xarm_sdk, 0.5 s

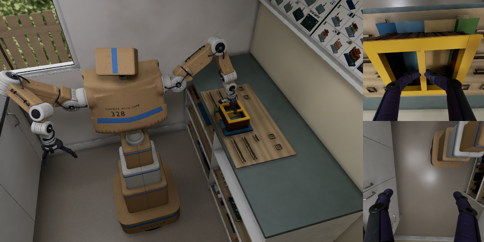R 255 -382 268, 0 0 -100, 0 100 0, 126, tips 0 -74 146, 0 74 147. L 28 665 114, 1 24 -97, -100 1 -1, 4, tips 0 9 144, 0 -11 145. Base. Camera 1195 -5 1390, -67 18 -72, 26 96 -1
right.set_servo_cartesian([255.4, -382.0, 268.1, 180.0, -0.1, 180.0])
right.set_gripper_position(850)
right.move_thumb(0.0, -74.4, 146.1)
right.move_index(0.0, 73.6, 146.7)
left.set_servo_cartesian([28.0, 664.6, 113.5, -179.5, 14.1, -90.5])
left.set_gripper_position(25)
left.move_thumb(0.0, 8.9, 144.4)
left.move_index(0.0, -11.5, 145.0)
base.move(0.0, 0.0, 0.0)

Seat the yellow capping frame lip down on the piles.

right.set_servo_cartesian([255.5, -381.5, 268.2, 180.0, -0.1, 180.0])
left.set_servo_cartesian([28.5, 665.6, 111.8, -179.5, 14.0, -90.5])
left.set_gripper_position(241)
left.move_thumb(0.0, 27.2, 145.4)
left.move_index(0.0, -25.9, 146.1)
